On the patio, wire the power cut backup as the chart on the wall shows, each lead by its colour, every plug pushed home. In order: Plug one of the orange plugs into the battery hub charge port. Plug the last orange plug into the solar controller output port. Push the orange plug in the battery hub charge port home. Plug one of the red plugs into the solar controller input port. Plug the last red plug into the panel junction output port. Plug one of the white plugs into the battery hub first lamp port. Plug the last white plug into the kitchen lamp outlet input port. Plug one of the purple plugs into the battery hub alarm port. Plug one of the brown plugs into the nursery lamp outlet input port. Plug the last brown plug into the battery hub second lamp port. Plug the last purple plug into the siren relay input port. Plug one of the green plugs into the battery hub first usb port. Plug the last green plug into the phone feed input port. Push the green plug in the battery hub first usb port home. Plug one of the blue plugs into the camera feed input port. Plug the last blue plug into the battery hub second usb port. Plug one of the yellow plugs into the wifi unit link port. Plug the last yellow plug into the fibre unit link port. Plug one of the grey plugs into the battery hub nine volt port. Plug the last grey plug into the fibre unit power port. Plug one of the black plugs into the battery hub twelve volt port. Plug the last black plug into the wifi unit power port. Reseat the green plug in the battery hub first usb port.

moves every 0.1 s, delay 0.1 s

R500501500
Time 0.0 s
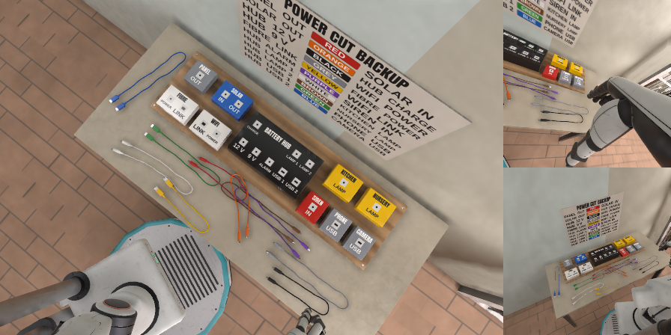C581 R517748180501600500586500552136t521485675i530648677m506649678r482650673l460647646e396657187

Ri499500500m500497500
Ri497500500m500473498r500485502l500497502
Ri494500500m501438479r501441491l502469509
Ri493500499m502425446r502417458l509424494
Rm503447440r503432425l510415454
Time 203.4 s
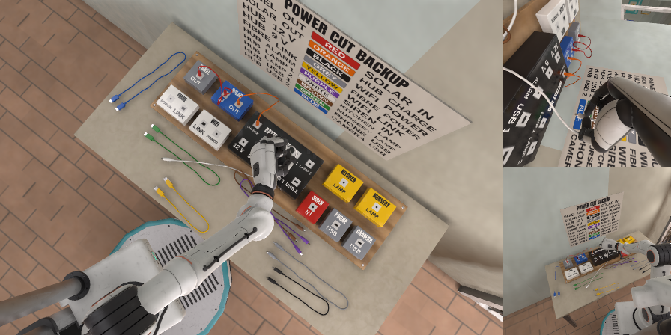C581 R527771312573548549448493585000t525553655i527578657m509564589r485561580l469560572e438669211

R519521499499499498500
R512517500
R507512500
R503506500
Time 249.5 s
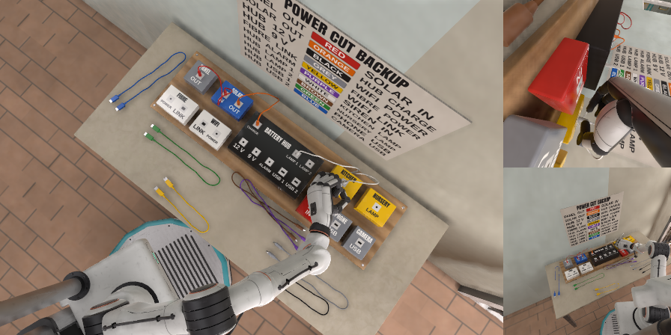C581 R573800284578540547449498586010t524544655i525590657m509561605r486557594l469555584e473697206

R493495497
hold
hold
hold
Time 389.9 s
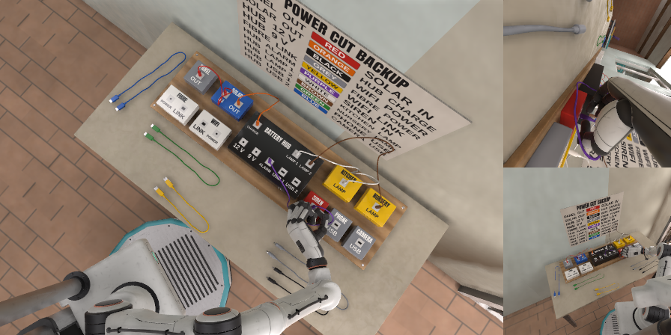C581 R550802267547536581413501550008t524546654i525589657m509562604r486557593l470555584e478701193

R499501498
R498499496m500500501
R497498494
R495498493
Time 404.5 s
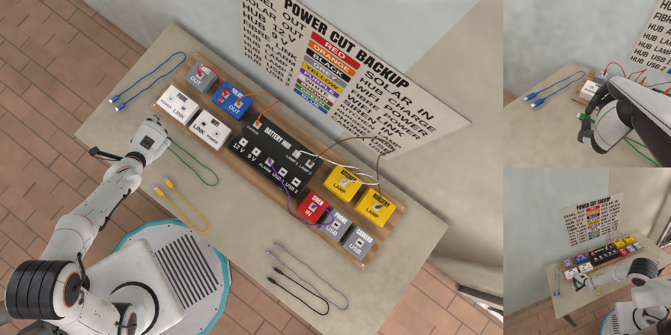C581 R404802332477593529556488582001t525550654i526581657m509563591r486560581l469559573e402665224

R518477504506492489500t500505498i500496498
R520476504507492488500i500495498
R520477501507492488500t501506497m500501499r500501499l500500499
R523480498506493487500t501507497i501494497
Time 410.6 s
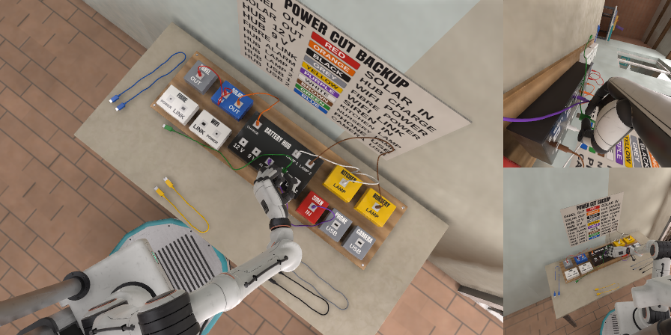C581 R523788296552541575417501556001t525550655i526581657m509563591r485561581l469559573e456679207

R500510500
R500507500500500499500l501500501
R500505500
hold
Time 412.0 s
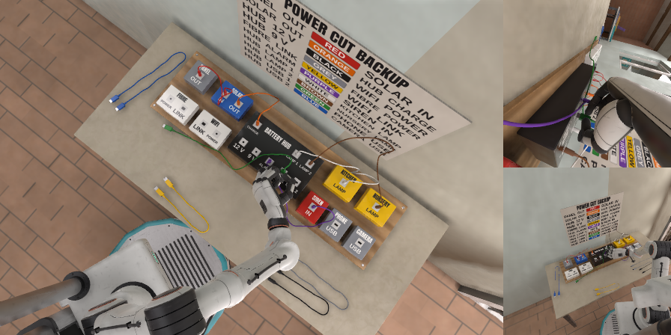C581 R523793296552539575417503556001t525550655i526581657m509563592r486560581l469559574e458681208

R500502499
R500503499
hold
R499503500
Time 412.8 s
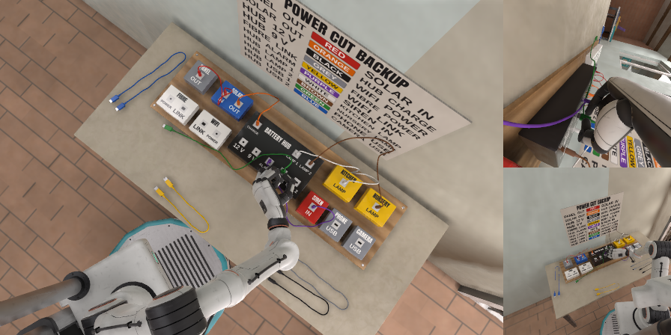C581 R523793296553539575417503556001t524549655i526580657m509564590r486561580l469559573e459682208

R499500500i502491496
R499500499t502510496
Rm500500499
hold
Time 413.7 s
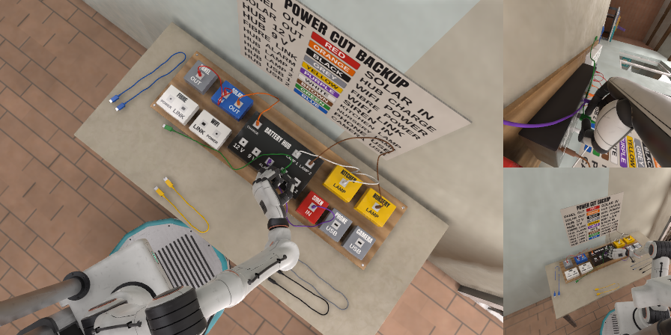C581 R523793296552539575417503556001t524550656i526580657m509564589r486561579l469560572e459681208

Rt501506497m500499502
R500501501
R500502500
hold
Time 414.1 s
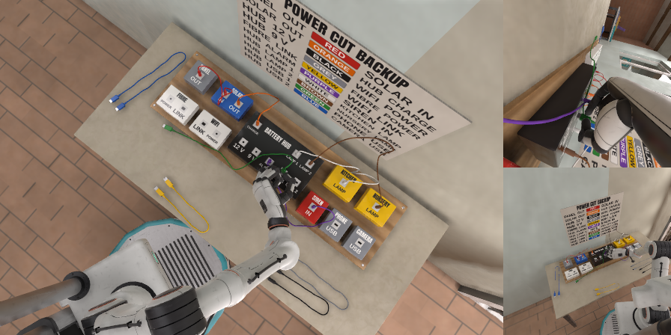C581 R523793296552539575417503556001t524549655i526580657m509563590r486561581l469559573e459681208

R500502499
hold
R500502500
R499502500
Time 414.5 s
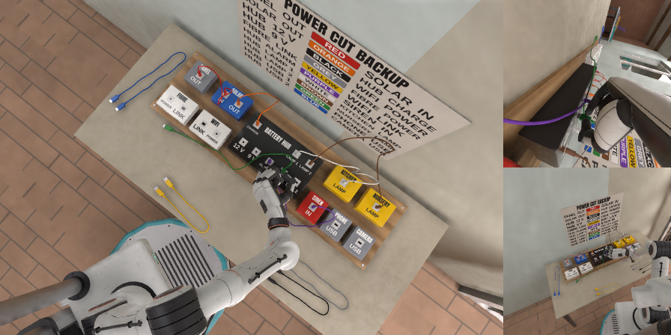C581 R523793296552539575417503556001t524550655i526580657m509563590r486561581l469559573e459682208

R499503500
hold
R500503500l501499501
Rt501507497i501494497l501500500
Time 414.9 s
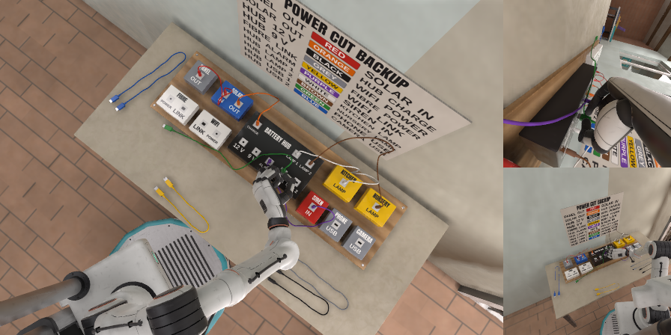C581 R523794296553539575417503556001t523550655i526580657m509563590r486561581l469559573e459682208

Rt501508496i501493496m500501499r500500499l500500499
R500503499t502509496i502492496
Rt502510496
R500500500i502491495
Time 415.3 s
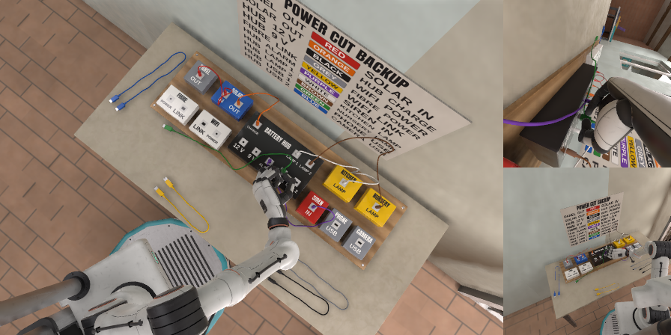C581 R523794296552539575417503556001t523550655i526580657m509564590r486561580l469559573e459682208

Rr499501499
Rt502510495
Rm500500499
hold
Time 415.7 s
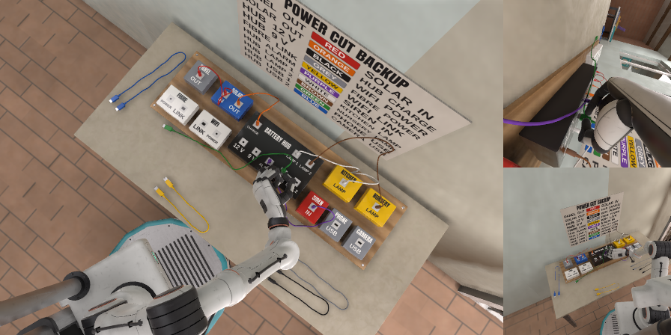C581 R523794296552540575417503556001t524550656i526580657m509564589r485561579l469559572e459682208

hold
Rt502509496i501492496
R499502499t501507497i500494497
R499504499i501494497
R500505500
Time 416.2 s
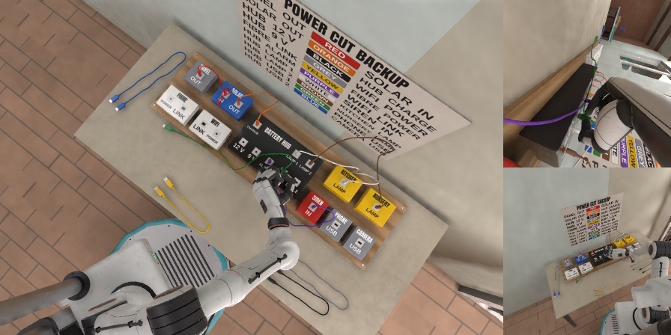C581 R523794296553539575417503556001t523550656i526580657m509564589r485561579l469559572e459682208

Rt502508496i502493496
Rt502509496i501492496
Rt502510495i501491495
R500503499t502511495i502490495
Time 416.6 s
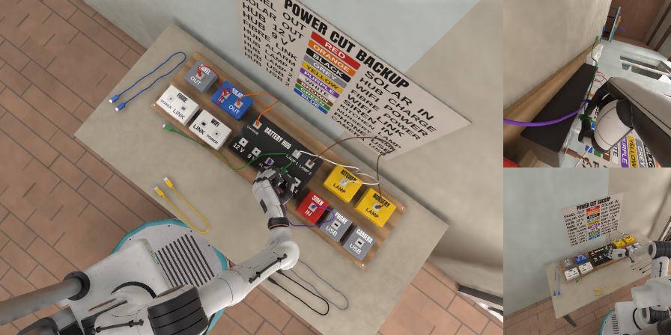C581 R523795296553539575417503556001t523550656i526580657m509564589r485561579l469559572e459682208

Rt502512494i502489494
Rt502513494
hold
R499503500
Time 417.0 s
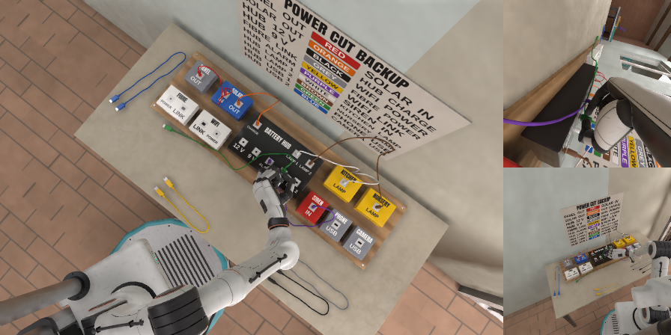C581 R523795296553539575417503556001t523550656i526580657m509564589r485561579l469559572e460682208

hold
hold
R500503499t503515493i503487493
R500505499t503517492i503485492
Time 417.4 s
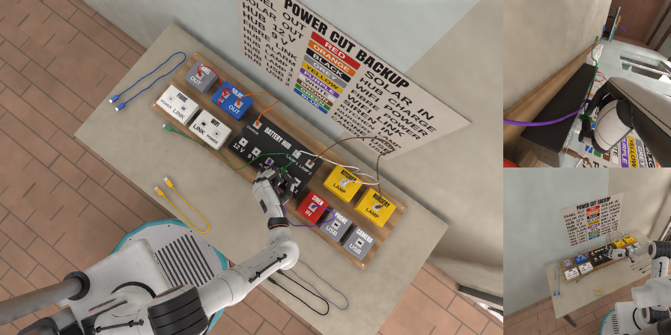C581 R523795296553539575417503556001t523550656i526580657m509564589r485561579l469559572e459682208

hold
R499506499i503484491
hold
R500506499500500500500
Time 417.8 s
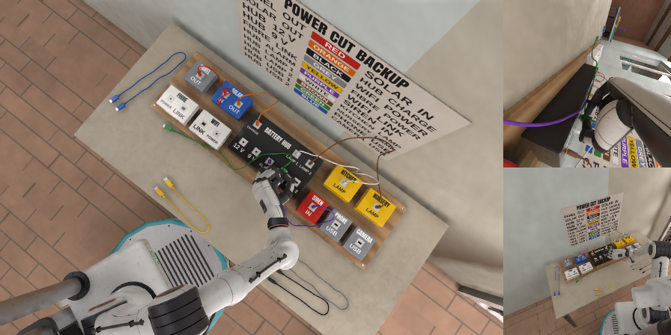C581 R523795296553539576417503556000t522551655i528580658m509564589r485561579l469559572e460683208

R500506499
R500506499
hold
R500506499
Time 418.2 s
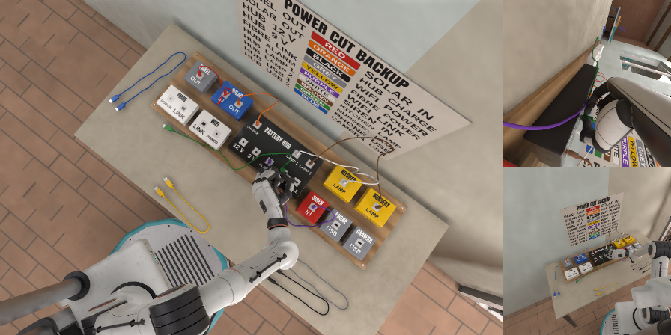C581 R523796296553539576417502556000t521551655i529580658m509564589r485561579l469559572e460683209

hold
hold
R500506500
hold
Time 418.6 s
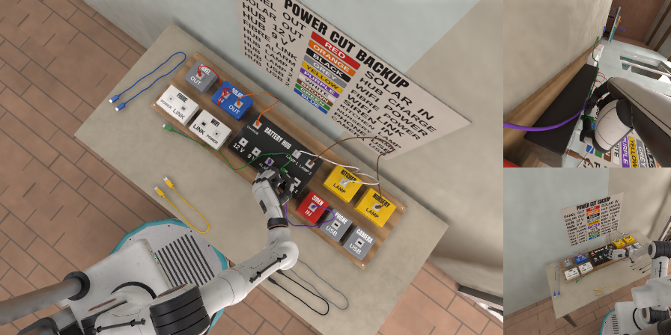C581 R523796296553539576417502556000t521552655i529580658m509564589r485561579l469559572e460683209

R500506500
hold
hold
R500502500t504514493i500485491m500500502r500499501l500500501
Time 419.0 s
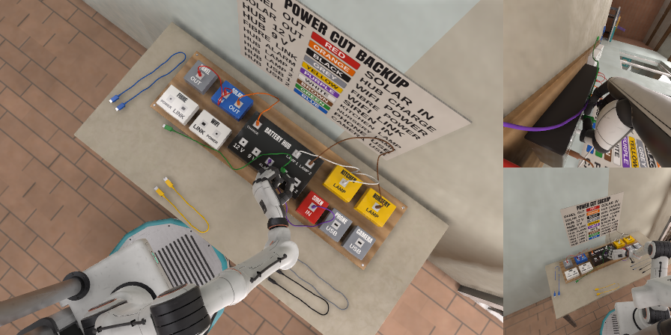C581 R523796296552539576417502556000t521552655i529580658m509564589r485561579l469559572e461683209

R500503500t504506496i499492494m500498507r500500504l502497503
R500502500t503498499i499502498m500501510r501495508l501499506
R500500500t503496500i499506499m500499513r500498507l501498507
R500498500t502496501i498507500
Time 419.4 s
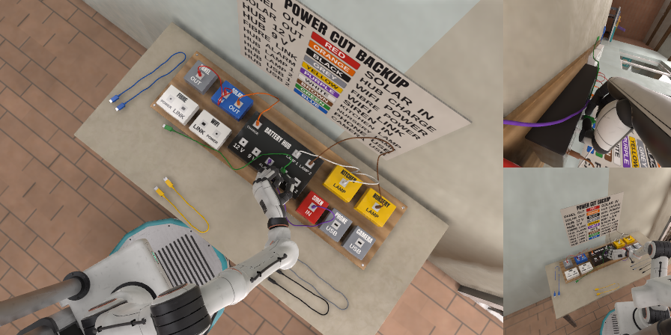C581 R523796296552539576417502556001t523550654i527581656m509563597r486558586l469557577e461684209

R501497500i498506501m500498506r500500503
R501497499t500499500r500500503l500500502
R501498499i499502500r500500503l500500502
Rr500500503l501500502
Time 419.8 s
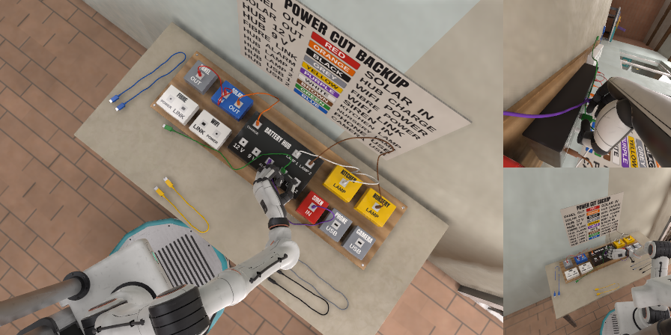C581 R523795296552539576417503556007t524547655i525588657m509561606r486558590l469556582e460683208

Ri500500499l501500502
R500501499r500499502
Ri500499500l500499501
hold
Ri500499500
Rt500502500i500498500
R500500500t500504500i500495500
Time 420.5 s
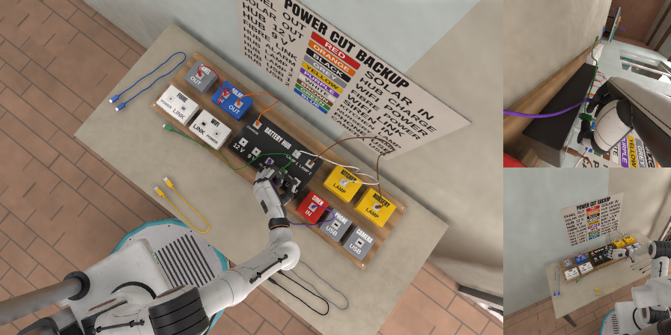C581 R524795296553539576417503556007t524547655i525588656m509561606r486557594l470555584e460683208

R500499500t500504500i501495500
Rt500503500i501495500
R499499499t500503500i500499500
Rt500503500i500501500
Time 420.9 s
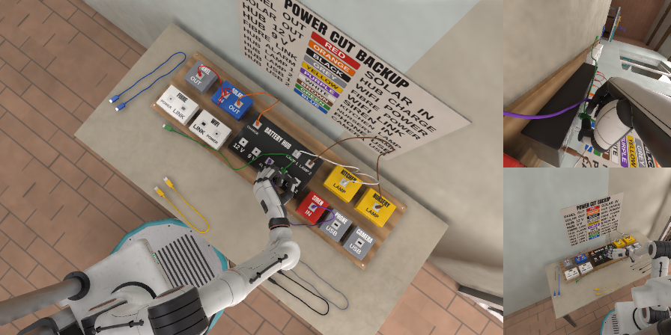C581 R524794296552539576417503556000t524551655i526583657m509561606r486557594l470555584e460682208

Rt500501499i500497499
Rt501507496i502490496m500500496r500501497l501501497
Rt502513493i503484492m500499495r500500496l501501496
Rt502516492i503483491m500500495r500500496
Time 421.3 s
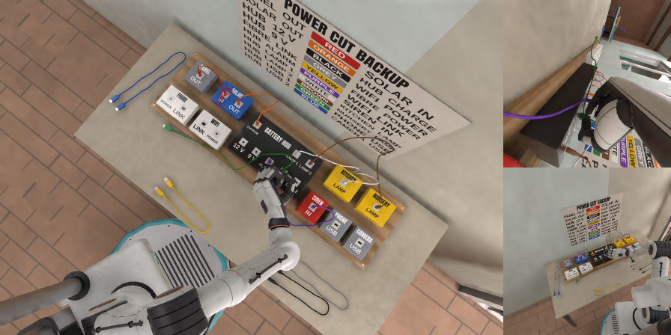C581 R523794296552539576417503556000t525551655i526582657m509561603r486557592l470556582e459682208

Ri503483491m500500495r500500496l501501496
Rm500500495r500500496
Rm500500496r500501496l500501497
Ri502482490m500500496r500501496l500501497
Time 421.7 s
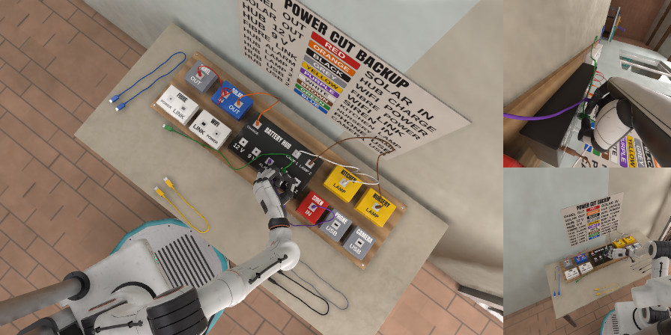C581 R523793296552539576417503556000t525551655i527582657m509561597r486557587l470557578e459682208

Rm500500496r500501496l500501497
Rt502517491m500500496r500501496l500501497
R500502500
R500503500m500502498r499502498l500501498
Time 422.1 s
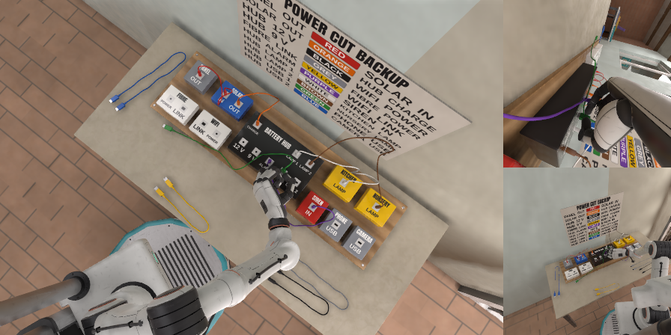C581 R523794296553539576417502556000t525551655i527582657m509561592r486558582l470558574e459682208

R500504500
R500505499
Rm500501499r500502499
R501505499
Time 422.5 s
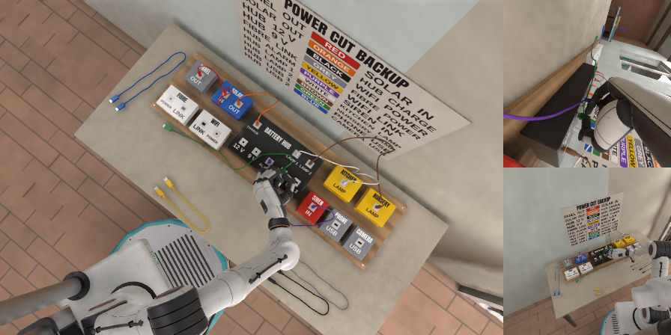C581 R523794296553539576417503556000t524552655i527582658m509563590r486560580l469559573e459682208

hold
R500505499
R500505499
hold
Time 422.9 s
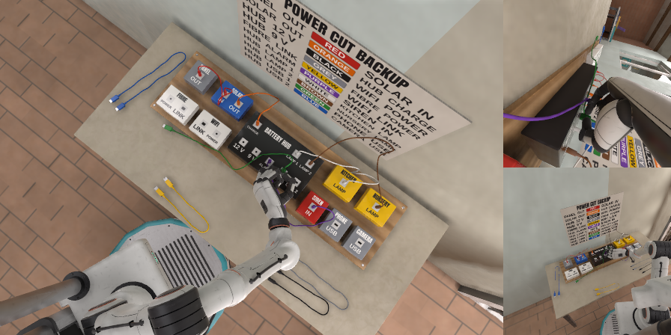C581 R523794296553539576417503556000t523552655i527582658m509564589r486561580l469559572e460682208

R500506499
hold
hold
hold
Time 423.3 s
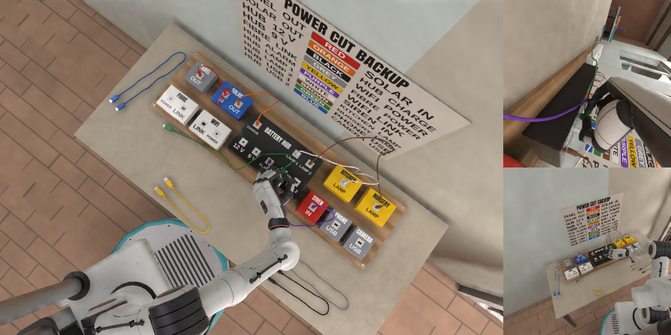C581 R523795296553539576417503556000t523552655i527582658m509564589r486561580l469559572e460683208

hold
R501504500
hold
hold
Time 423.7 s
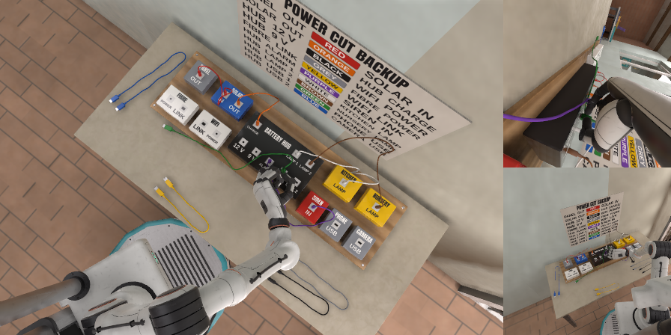C581 R523795296552539576417502556000t523552654i527582658m509564589r486561580l469559572e460683208

hold
R500504499
R500505499
hold
R501506500
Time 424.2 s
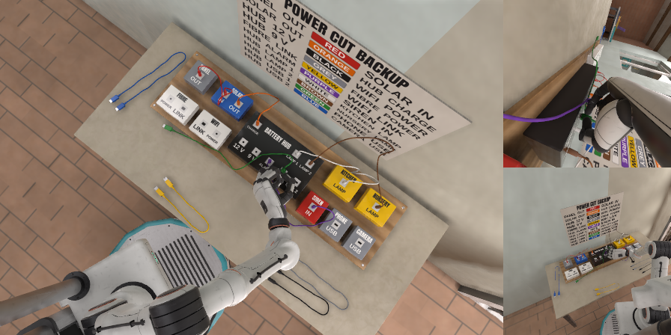C581 R523795296552539576417503556000t523553654i527582658m509564589r486561580l469559572e460683208

hold
hold
R500505499
hold
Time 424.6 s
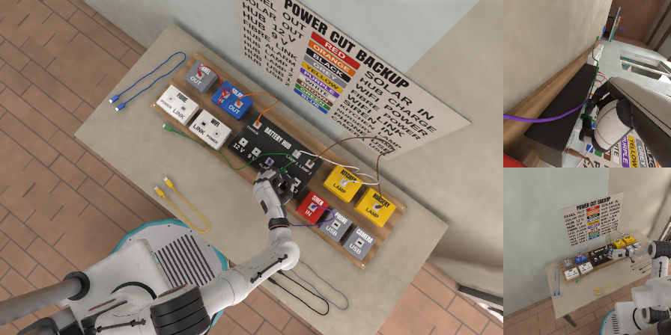C581 R523796296552539576417502556000t523553654i527582658m509564589r486561580l469559572e460683208

hold
R501505500
R501505500
hold
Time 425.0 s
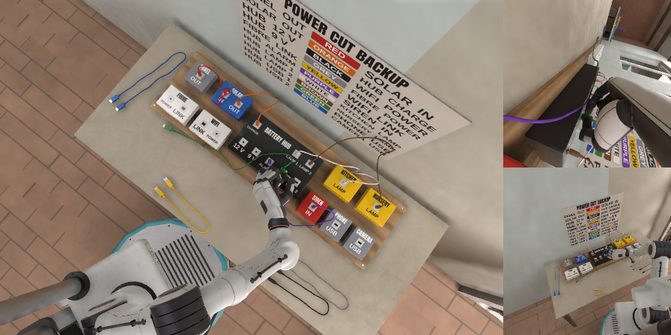C581 R523796296552539576417502556000t523553654i527582658m509564589r486561580l469559572e461684208

R501505499
hold
R501505500
R501505500
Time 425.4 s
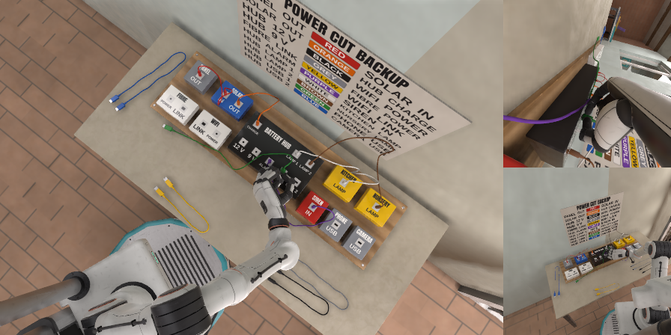C581 R523796296552539576417502556000t523553654i527582658m509564589r486561580l469559572e461684208

hold
hold
hold
hold
